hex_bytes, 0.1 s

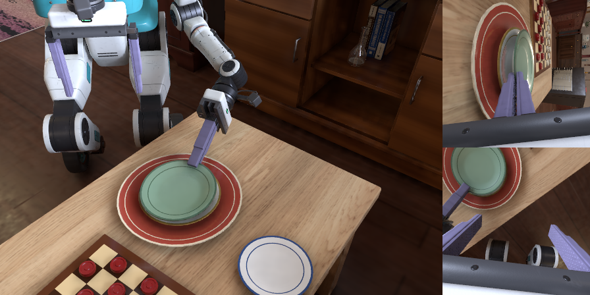R -236 437 697, 0 100 0, -99 0 -11, 128. L -59 633 683, -36 43 -83, -17 -90 -39, 3. Camera 1115, 0 65 76, 100 -1 0

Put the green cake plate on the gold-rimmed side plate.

8008008008008008000007F47F17FC800800800FF9
